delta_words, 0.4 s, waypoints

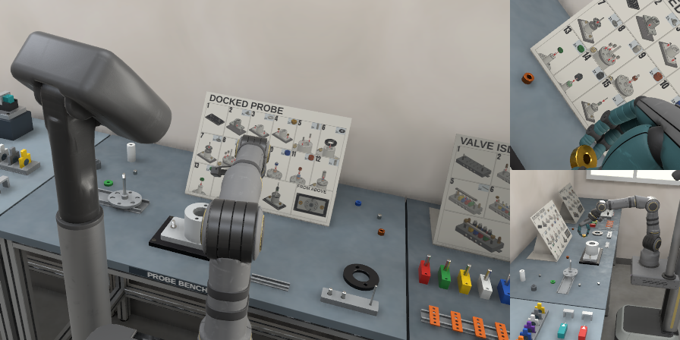R 31 633 993, 0 100 0, 6 0 100, 17, tips 13 22 104, 21 52 105, 5 52 105. Base. Camera 1592, 5 48 87, 100 -9 0

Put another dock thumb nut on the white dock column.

R left 132 up 20 near 17 ccw 12 close 15t500517495i498492497m500492497 B500500500
